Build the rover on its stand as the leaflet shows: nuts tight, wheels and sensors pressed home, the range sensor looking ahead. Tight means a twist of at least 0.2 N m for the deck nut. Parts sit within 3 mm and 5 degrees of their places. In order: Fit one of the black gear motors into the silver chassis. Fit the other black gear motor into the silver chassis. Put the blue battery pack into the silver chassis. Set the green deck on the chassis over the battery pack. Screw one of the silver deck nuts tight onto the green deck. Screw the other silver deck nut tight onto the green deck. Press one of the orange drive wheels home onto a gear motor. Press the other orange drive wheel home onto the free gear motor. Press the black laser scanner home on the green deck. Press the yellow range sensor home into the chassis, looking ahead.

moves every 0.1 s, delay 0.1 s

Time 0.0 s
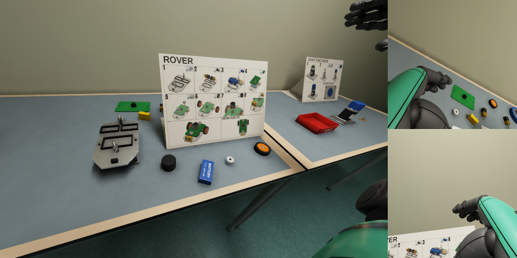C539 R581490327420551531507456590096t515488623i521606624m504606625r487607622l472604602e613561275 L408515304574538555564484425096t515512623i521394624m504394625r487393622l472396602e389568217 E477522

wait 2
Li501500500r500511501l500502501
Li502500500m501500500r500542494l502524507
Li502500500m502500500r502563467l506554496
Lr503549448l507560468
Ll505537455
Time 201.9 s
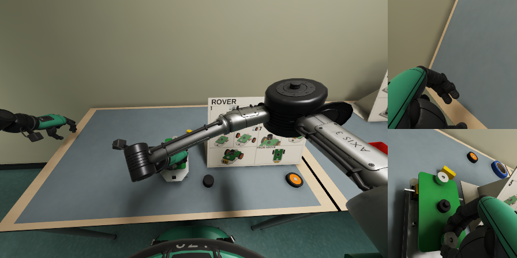C548 R481611309500600500549500587017t514531624i523562625m506564625r490540561l479539555e549542304 L348619351473596512459500409037t515479624i523428625m507428625r490460566l478461559e376541251 E498542

R501500499500519499500e489506498
R502499499500520499500t506530488i498487496m499485494r500501497l500500498e487501498
R502499498500520500500t508533486i498485495m499483493l500501498
R503499498500521500500t509535484i497484494m499481492
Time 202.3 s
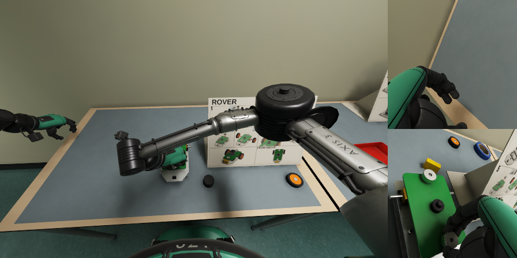C548 R482611309500600500570500572017t511531624i524561625m506564625r490540558l479540553e545544303 L348619351473596512459500409037t515479624i523428625m507428625r490460566l478461559e376541251 E498542

R503500498499520500500t511534485r499501499l500501499
R503500497499513500500t512532486i497486494m500482491l500501499
Rt514530487i497487495m500483492r500501499
Rt514528489i497488496m500484493r500501499l500501500
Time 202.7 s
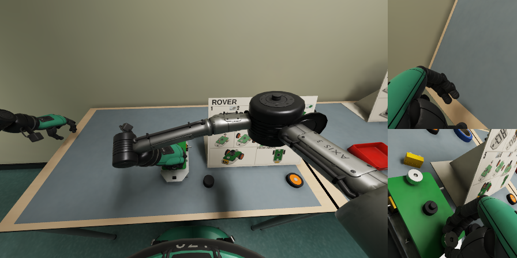C548 R482611309499600500584500555015t508532623i525560625m506564625r490541557l478541551e542548302 L348619351473596512459500409037t515479624i523428625m507428625r490460566l478461559e376541251 E498542

Rt514527489m500485493r500502499
R502499498t510520493i497491496m501489495r500501500
R501500500500500499500t502507499i499496499m500496499r500499500
R500500501500499499500t495500500i500500499m499500500l500499500
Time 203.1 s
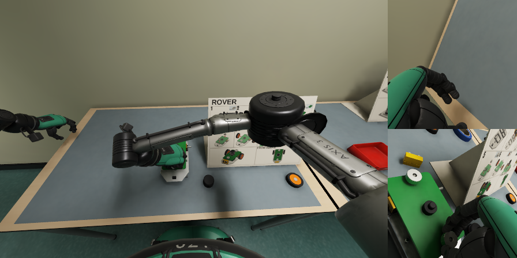C548 R482611309499600500584500555017t514531624i525561625m506565625r490543556l478542551e542548302 L348619351473596512459500409037t515479624i523428625m507428625r490460566l478461559e376541251 E498542

Rt496499499i500501500m499501500
R500500500500498500500t497499499i500502500m500501500
Rt498499499i500503500m500502499
R501500500500496500500t500496500i500506500m500504500r500500502l501500501
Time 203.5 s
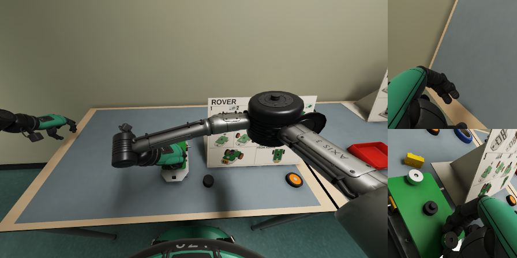C547 R481611310500600500583500556021t509528624i525562625m505567626r490541556l478541551e541548302 L348619351473596512459500409037t515479624i523428625m507428625r490460566l478461559e376541251 E498542

R500500500500485500500t503496501i499506501m501505500r500499504l501498503
R500499499500472500500t505498500m501502500r500501505l501499505
R500499499500464501500t504500500i499501500m501499500r500499505l500499503
R500500499500464501500t503500500r500499504l500500502
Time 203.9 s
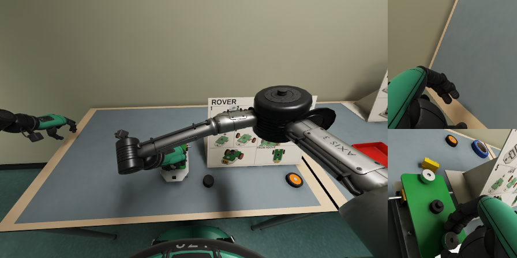C547 R481611310500600500565500576030t513525624i524568626m506571625r490541561l479539555e544545303 L348619351473596512459500409037t515479624i523428625m507428625r490460566l478461559e376541251 E498542

R500499499500476500500m500498500r500498503l500500502
Rr500500502
Rr500500502l500500502
R500500500
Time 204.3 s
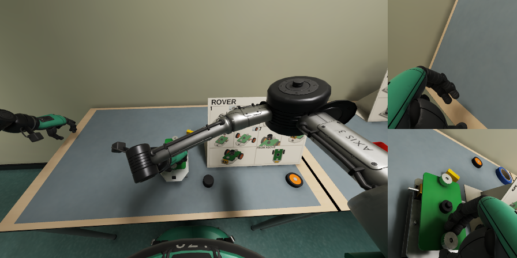C547 R481611309500600500541500591028t515525624i524568625m506568625r490540565l478539557e550541304 L348619351473596512459500409037t515479624i523428625m507428625r490460566l478461559e376541251 E498542

Rt500502500i500498500m500498500l501500502
Rt500507500i500496500m500495500
R500500500500501500500t500509500i500496500
R500500500500502500500t500503500i500496500m500498500
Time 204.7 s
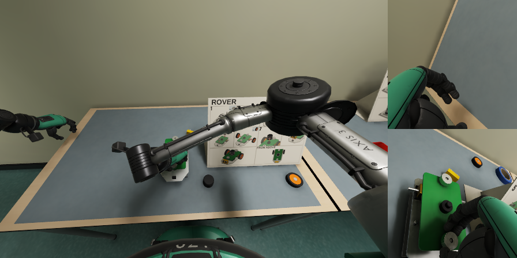C547 R481611309500600500541500591022t515528624i524565625m506566625r490540566l479539559e550541304 L348619351473596512459500409037t515479624i523428625m507428625r490460566l478461559e376541251 E498542

R500500500500502500500t500498500i500496500m500501500
R500500500500502500500t500501499i500498500m500499499
Rt502516496i499495498m500492497r500501499l500500499
R500500500500502500500t503527491i498490496m500487495r500500497l500500497
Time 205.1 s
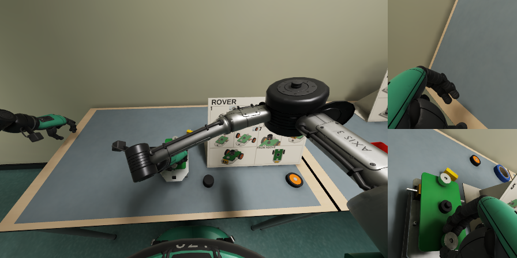C548 R481611309500600500544500590021t514529624i524562625m506566625r490540566l479539559e550542304 L348619351473596512459500409037t515479624i523428625m507428625r490460566l478461559e376541251 E498542

R500500500500503500500t503528490i498488496m500486495
R501500500500506500500m499486494r500500497l501500497
R501499500500511500500i498490496r500500497
R502500500500516500500r500500497l501501498e491505498
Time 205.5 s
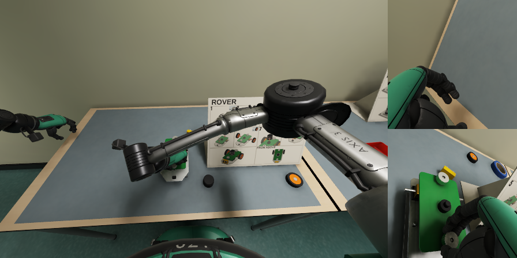C547 R481611309500600500549500587016t514531624i525560625m506565625r490540562l479540556e549542304 L348619351473596512459500409037t515479624i523428625m507428625r490460566l478461559e376541252 E498542

R502500500500519500500t505529488i497489495m500484493r500500497l500500498
R503499499500520500500t507532486i497488495m500483492r500500497l500500498e490504498
R503499499500520500500t508534484i497486495m500482492l500500498
R503499499500521500500r500501498l500501498e492514497
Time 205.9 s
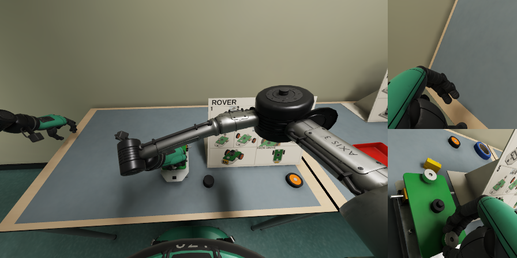C547 R481611309500600500570500572016t511532624i524560624m506565625r491540559l479540553e545545303 L348619351473596512459500409037t515479624i523428625m507428625r490460566l478461559e376541252 E498542

R503499498500520499500t510533485i497487495e492510497
R503499498500513499500t512532486i497489495r499501499l500501499
Rt511530487i497490496m498482492r499501499
Rt509528488i497492497l500501499
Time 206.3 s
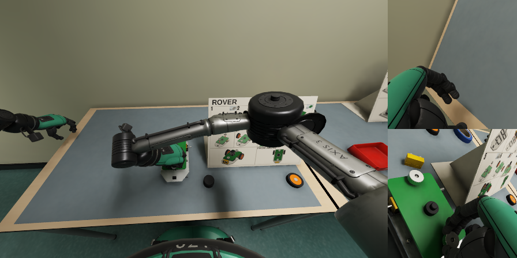C548 R481611309500600501584500555015t513532624i525558624m507566625r490541557l479541552e542548301 L348619351473596512459500409037t515479624i523428625m507428625r490460566l478461559e376541251 E498542

Rt508527489i497493497m499483492r500502499
Rt506521493i498494498m500487495r500501500
R503500497499500500500t501507498i500498499m500496498
Rt499500500i501500500m499500500r500499500l500499501
R502500498500499500500t499499500i500501500m499501500r500499500
